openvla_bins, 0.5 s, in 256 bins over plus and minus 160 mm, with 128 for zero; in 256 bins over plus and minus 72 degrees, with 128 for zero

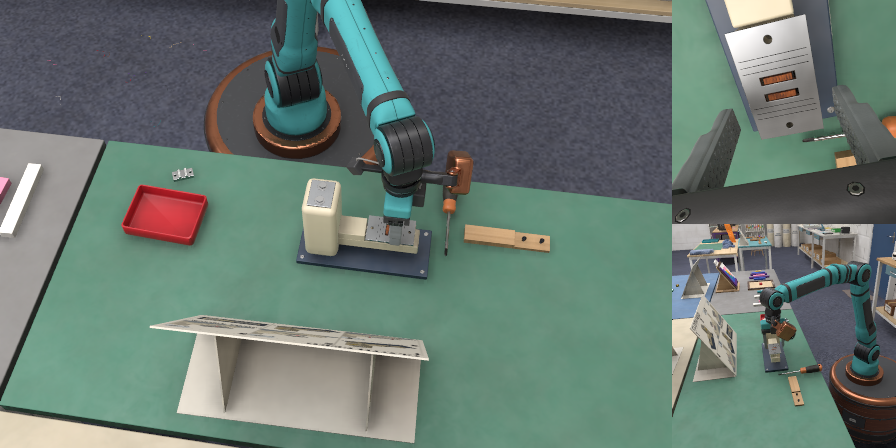R 116 -4 1424, 2 55 83, 15 -82 55, 70. Camera 1295, -2 -55 -83

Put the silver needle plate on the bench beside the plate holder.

125 136 142 128 128 128 162
